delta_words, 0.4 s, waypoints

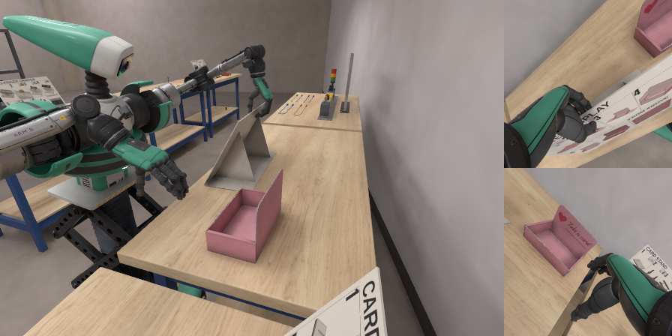R -213 305 532, 9 100 0, 99 -9 -11, 93, tips 15 -7 125, 21 101 126, 4 101 126, -13 101 122, -28 101 104. L 5 249 1053, -45 88 15, -83 -47 28, 18, tips 15 -31 123, 21 -64 125, 3 -64 124, -12 -64 121, -28 -65 110. Base. Camera 497, 0 43 90, 100 1 0

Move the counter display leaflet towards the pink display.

R right 1 ccw 1t500500500i500500500m500500500r500500500l500500500 L right 22 up 45 near 7 open 14t500507501i500494501m500494501r500494500l501493500 B500500500
